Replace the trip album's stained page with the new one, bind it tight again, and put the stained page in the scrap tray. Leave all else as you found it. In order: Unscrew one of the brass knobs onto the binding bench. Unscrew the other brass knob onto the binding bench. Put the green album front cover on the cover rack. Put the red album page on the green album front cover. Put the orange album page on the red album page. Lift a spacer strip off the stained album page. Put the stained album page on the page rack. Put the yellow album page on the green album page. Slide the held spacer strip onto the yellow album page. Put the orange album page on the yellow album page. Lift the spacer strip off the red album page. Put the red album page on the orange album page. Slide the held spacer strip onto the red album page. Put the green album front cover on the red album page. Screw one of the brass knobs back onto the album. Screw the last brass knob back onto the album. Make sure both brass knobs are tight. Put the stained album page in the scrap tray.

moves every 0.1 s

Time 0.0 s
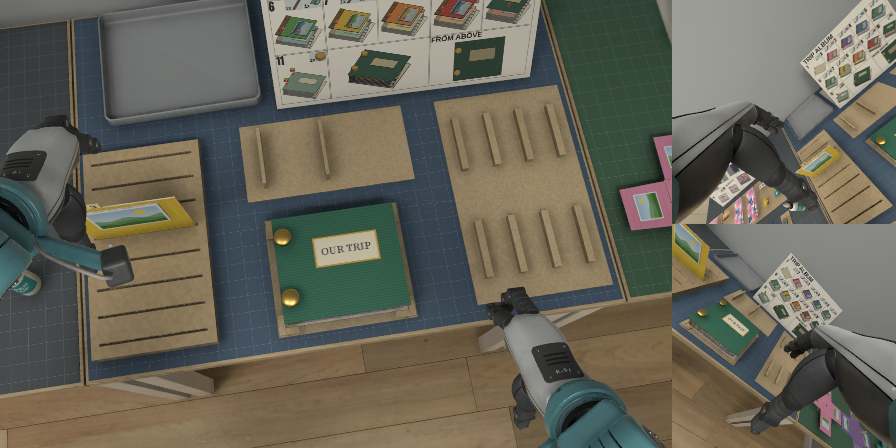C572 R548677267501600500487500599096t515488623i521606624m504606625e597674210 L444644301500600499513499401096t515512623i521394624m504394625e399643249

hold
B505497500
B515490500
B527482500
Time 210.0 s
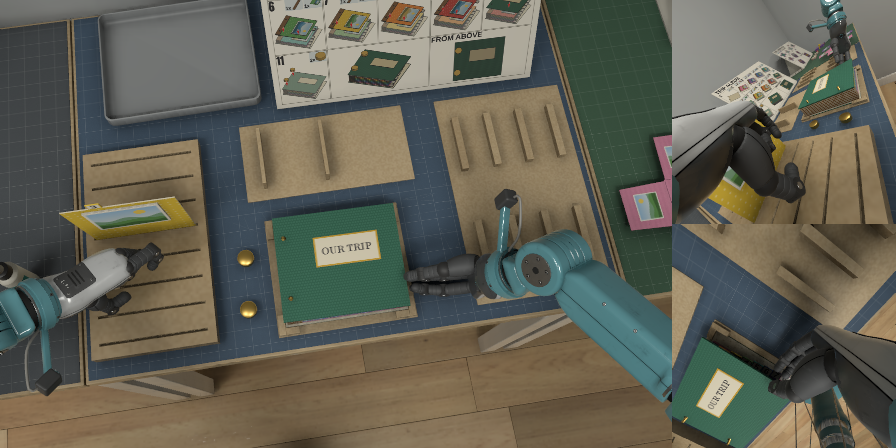C572 R531733303407538503538593499014t515532625i521561625m504561626e600668241 L435724300530594516432533434027t516482607i516423607m506457574e348669235

R489500500
R490500500
R491500500
R493500501
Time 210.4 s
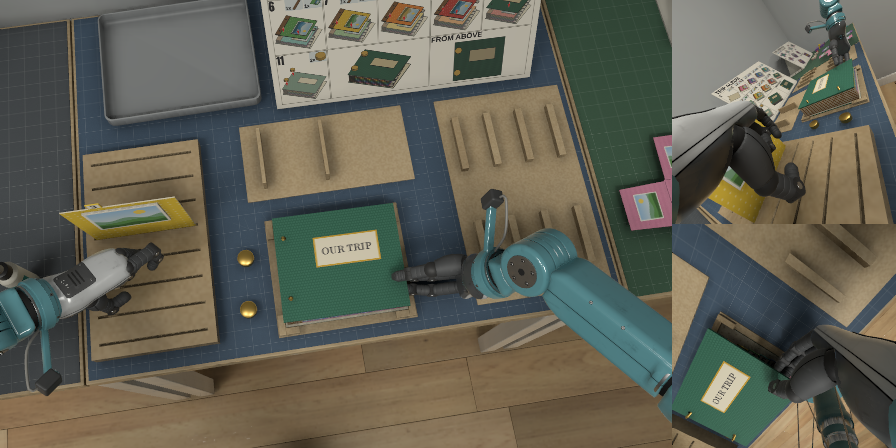C572 R526733303407538503538593499014t515532625i521561625m504561626e599667243 L435724300530594516432533434027t516482607i516423607m506457574e348669235

R495500501
hold
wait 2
Rt500506500i500496500m500494500
hold
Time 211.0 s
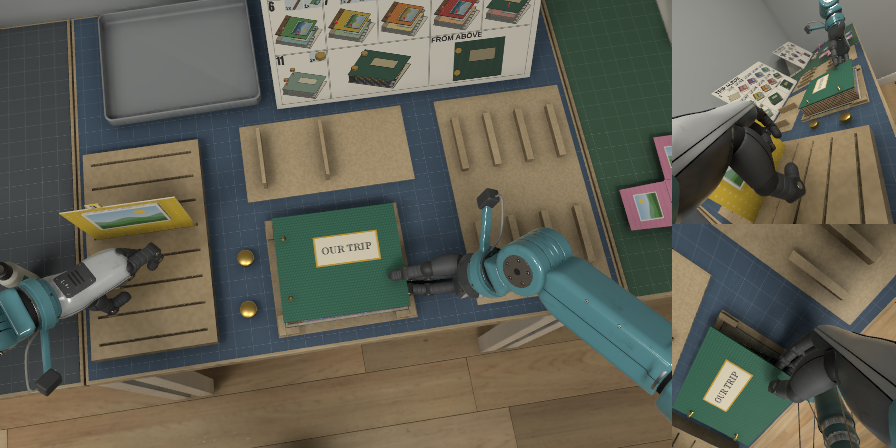C572 R526733303407538503538593499012t515533625i521561625m504560626e599667244 L435724300530594516432533434027t516482607i516423607m506457574e348669235

Rt500506499i500495500m500494499
Rt500506499i500495500m500494499
Rt500505500i500495500m500494500
Rt500499500i500495500m500499500
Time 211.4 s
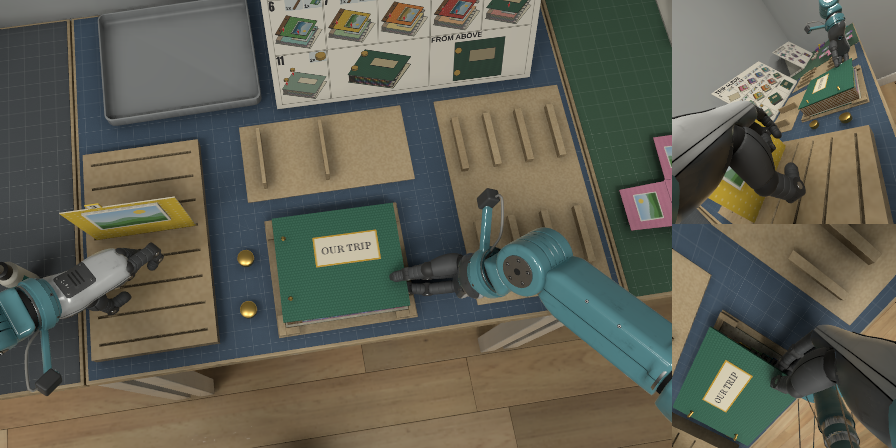C572 R526733303407538503538593499001t515539625i521555626m504554626e599667244 L435724300530594516432533434027t516482607i516423607m506457574e348669235

Rt501502499i500498499m500498499
Rt501508497i499496498m501497498
Rt502514495i499494497m501496497
Rt501514495i499493497m500495497
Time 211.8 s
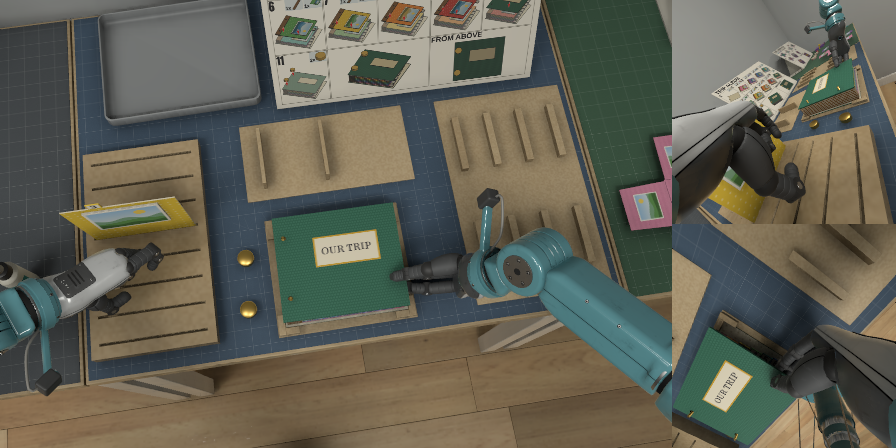C572 R526733303407538503538593499000t515540624i521554625m504554626e599667244 L435724300530594516432533434027t516482607i516423607m506457574e348669235

hold
Ri500492497m500494498
R500500500500500502500
R500500499500500504500
R501499499500500507500
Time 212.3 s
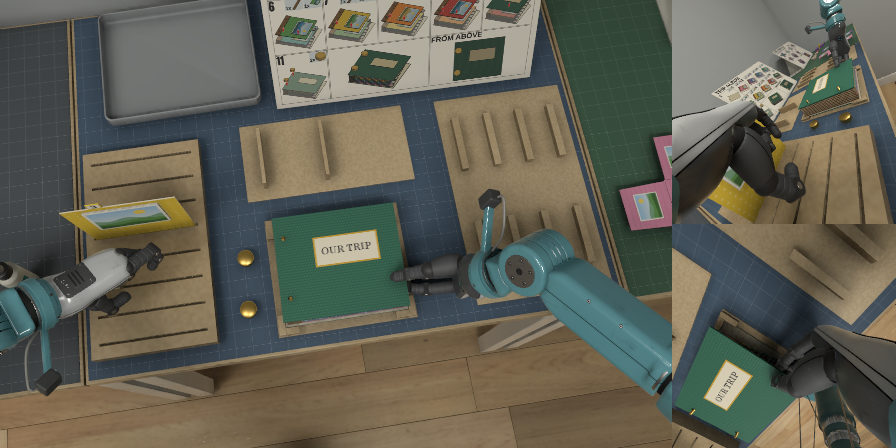C572 R525732303406535503535594499000t515540624i522554625m504554626e599668244 L435724300530594516432533434027t516482607i516423607m506457574e348669235

R501498500501500509500
R501498500501500510500
R500498500500500511500
R500499500500500511500
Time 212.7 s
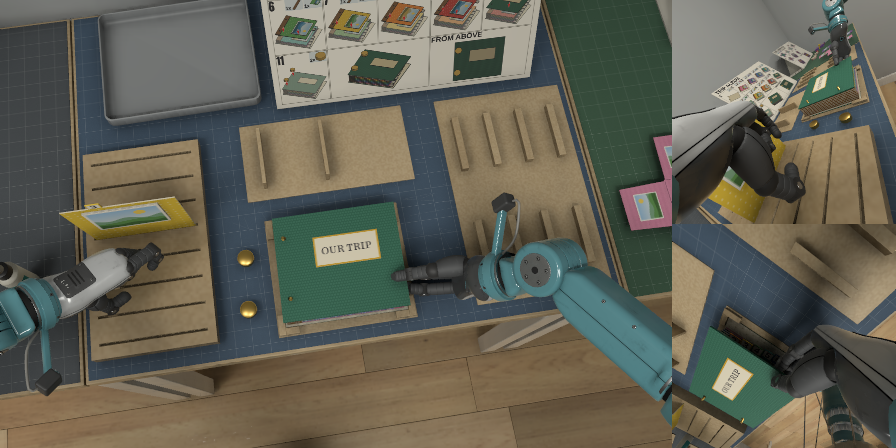C572 R526731303402521503521598499000t515540624i522553625m504554626e600670241 L435724300530594516432533434027t516482607i516423607m506457574e348669235

R500499500500500510500
R500499500500500510500
R500499499500500510500
R501499499501500509500
